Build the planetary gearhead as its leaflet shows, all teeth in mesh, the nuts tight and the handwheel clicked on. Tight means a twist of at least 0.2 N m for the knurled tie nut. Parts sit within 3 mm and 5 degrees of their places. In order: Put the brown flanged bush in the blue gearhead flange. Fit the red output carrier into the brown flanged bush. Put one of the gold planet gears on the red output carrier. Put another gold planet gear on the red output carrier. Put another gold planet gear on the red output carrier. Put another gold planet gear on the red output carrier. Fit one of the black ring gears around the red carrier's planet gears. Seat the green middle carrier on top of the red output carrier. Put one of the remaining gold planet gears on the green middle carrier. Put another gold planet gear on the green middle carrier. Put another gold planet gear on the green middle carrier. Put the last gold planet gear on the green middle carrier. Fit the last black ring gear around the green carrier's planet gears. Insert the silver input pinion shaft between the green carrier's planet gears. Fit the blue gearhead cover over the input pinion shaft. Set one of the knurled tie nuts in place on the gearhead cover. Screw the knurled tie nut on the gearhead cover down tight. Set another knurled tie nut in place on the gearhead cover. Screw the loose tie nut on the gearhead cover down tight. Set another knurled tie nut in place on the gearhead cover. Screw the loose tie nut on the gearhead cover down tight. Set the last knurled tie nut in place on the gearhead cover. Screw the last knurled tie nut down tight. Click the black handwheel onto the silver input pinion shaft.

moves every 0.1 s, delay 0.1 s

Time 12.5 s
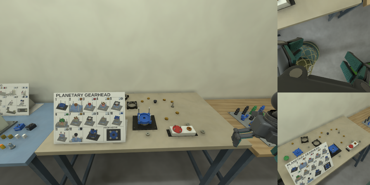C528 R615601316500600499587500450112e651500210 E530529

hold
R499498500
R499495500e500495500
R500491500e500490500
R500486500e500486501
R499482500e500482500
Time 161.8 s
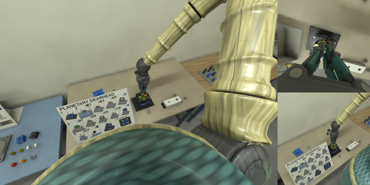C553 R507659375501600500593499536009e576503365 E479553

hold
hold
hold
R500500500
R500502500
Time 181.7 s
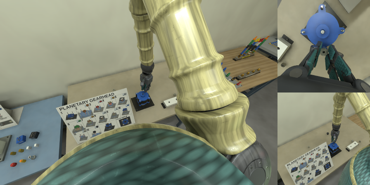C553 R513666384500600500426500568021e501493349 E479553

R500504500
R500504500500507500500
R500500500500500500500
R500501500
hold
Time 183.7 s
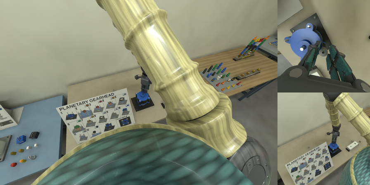C553 R513668384500600499540501591028e478503342 E479553

R500500500
hold
hold
hold
R491499505500500499500e495502496
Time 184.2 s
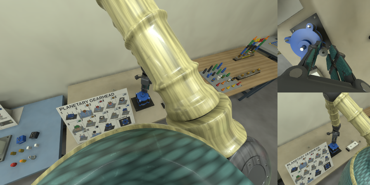C553 R513668384500600499540501591028e478503342 E479553

R483498510e494501495
R486498504e500497498
R494499496e510492502
R508500491e524488509
R519500489e532487514
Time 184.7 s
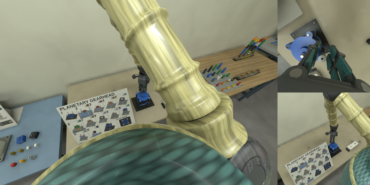C553 R509667386501600500540500592029e479501341 E479553

R524500487e532489514
R523499488e527492512
R515499496e514498507
R506499504e500503502
R493500509e484507495
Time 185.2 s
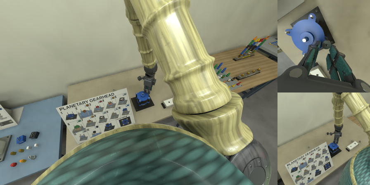C553 R519667382500600500540500591028e493496348 E479553

R481500511e476508491
R476500512e480506492
R476500511e487504494
R484500504e495501496
R494500496e502497499
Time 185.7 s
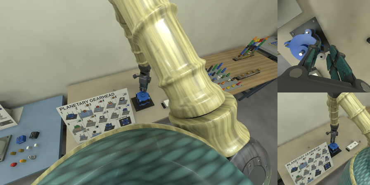C553 R509667387501600499540501592029e485499344 E479553

R507500490e513494505
R518500489e524492510
R524500487e529492512
R524500488e528493511
R516500495e516498507
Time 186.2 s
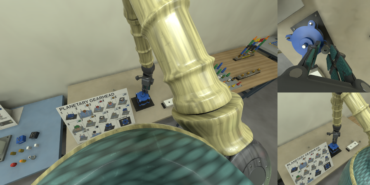C553 R516667382500600500540500592029e493496347 E479553

R506499504e500502502
R492499509e484506496
R481500511e473509491
R476500512e471510489
R476500511e474508489
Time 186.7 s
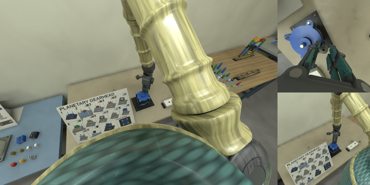C553 R514667385500600499540501592029e492497348 E479553

R483500504e486504493
R494500496e498499497
R508500491e513494504
R519500489e524492510
R524500487e529491512
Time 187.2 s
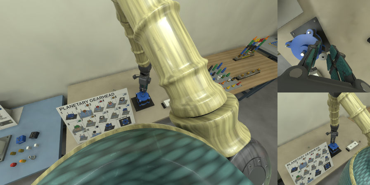C553 R511667384501600500540500592029e487498344 E479553

R523500488e528493511
R515499496e516497507
R506499504e500502502
R492500509e484507496
R481501510e473509491
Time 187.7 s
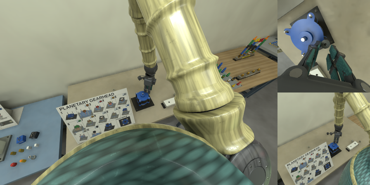C553 R518667383500600499540501592030e497496349 E479553

R475500513e470509489
R476500511e474508489
R484500504e485504492
R494500496e498499497
R508500491e514494505
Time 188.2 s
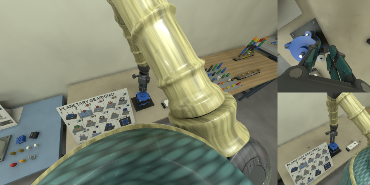C553 R509667386501600499540500591028e484500344 E479553

R519500489e524492510
R524500487e530491512
R523500488e528493512
R516500496e515498507
R506499503e500503502
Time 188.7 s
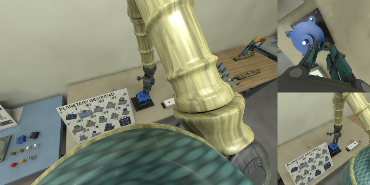C553 R518668381500600500540500591029e496496349 E479553

R491500507e483506495
R481500506e474507490
R484500504e482505492
Re494501498
hold
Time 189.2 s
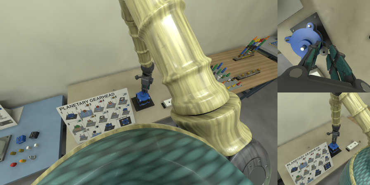C553 R514667384501600499540500592028e491498347 E479553

hold
R490500506
R482500511
R484500505
R493500497e500498498
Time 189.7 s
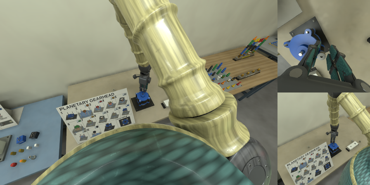C553 R509668387501600499540501592029e485500345 E479553

R509500491
R521500488
R524500487
R522499489
R516499496
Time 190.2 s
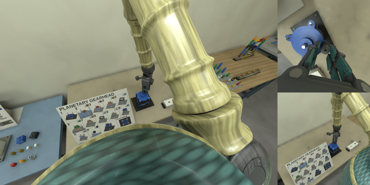C553 R516668382500600500540500592029e493497347 E479553

R507499504
R493499509499500500500
R480500511e476508491
R475500513
R477500511
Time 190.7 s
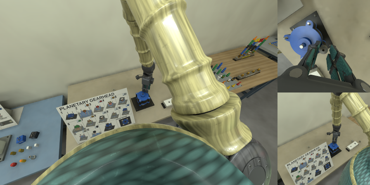C553 R514667385500600499540501592029e492498348 E479553

R484500504
R494500496
R507500491
R519500489
R524500487e531490513
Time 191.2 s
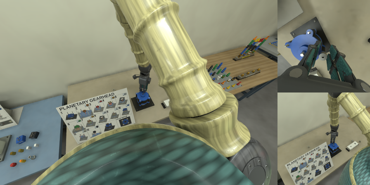C553 R511668384500600499540501592029e486499345 E479553

R523500488
R516499496
R507499504
R492500509
R480500511
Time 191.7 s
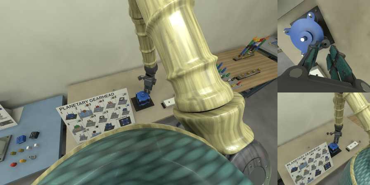C553 R519668383500600499540501592030e497496350 E479553

R476500513
R477500511e476507490
R484500504e488503494
R493500496e499498497
R507500491
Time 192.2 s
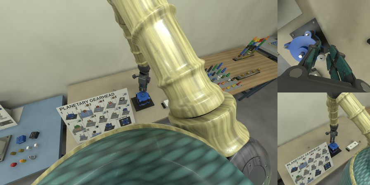C553 R509668386500600499540501591028e484500345 E479553

R519500489
R524500487
R523500488
R516499496
R507499503
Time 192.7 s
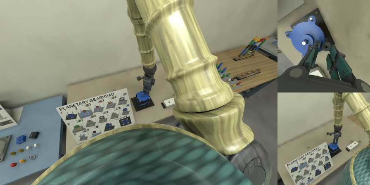C553 R518668381500600500540500591029e496496349 E479553

R491500507e484505495
R480500507e476506491
R485500504
R494500501
hold
